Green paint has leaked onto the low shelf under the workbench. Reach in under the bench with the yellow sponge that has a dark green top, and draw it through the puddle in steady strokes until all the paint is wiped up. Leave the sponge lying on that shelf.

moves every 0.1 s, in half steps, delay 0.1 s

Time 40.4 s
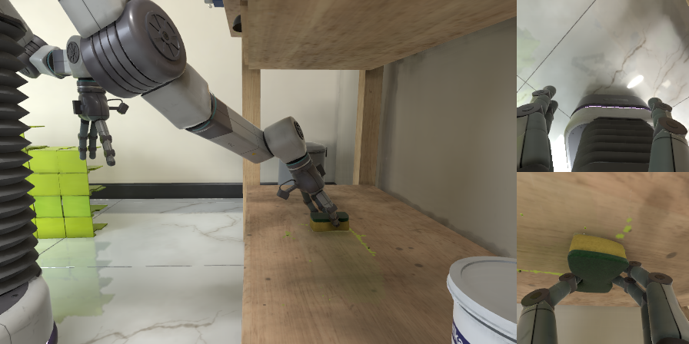C510 R544562439548586516468501595041t500464646i512524647m488519647e460478358 L403524436499600500575501434126t500575645i512426647m488426647e328455491

Ri500492498m500494498
hold
Rt500509499i500494499m500496499
Rt500507499i500496499m500498500
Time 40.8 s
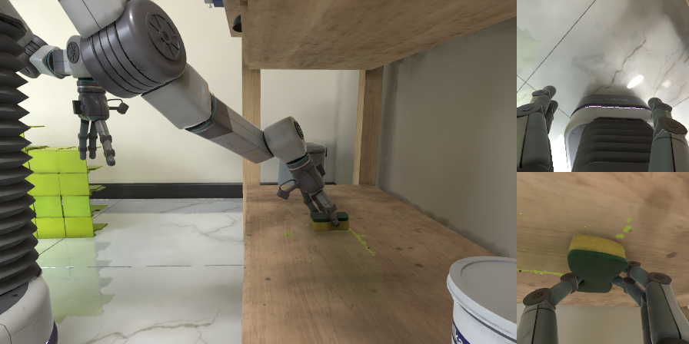C510 R544562439548586516468501595037t500465646i512522647m488518646e460478358 L403524436499600500575501434126t500575645i512426647m488426647e328455491

Rt500506499
Ri500497499m500498500
Rt500506499
Rt500506499m500498499
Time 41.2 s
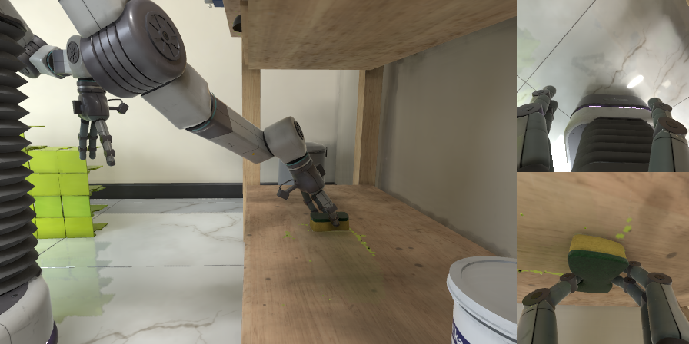C510 R544562439548586516468501595040t500464646i512523647m488519647e460478358 L403524436499600500575501434126t500575645i512426647m488426647e328455491

hold
hold
Rt500509499i500494499m500496499
Rt500512498i500492498m500494498
